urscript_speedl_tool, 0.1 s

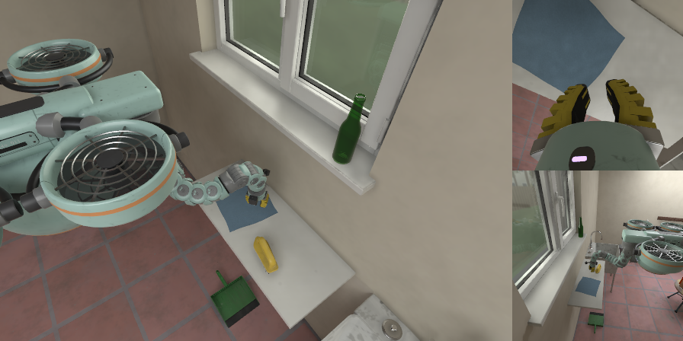R 22 946 749, 5 98 17, 95 0 -31, 27. Camera 1961, 1 71 70, 100 -2 0

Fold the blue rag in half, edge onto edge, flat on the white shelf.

speedl(in_tool([-0.017, -0.001, 0.088, 0.00, 0.00, 0.00]), a=5)
rq_move(182)
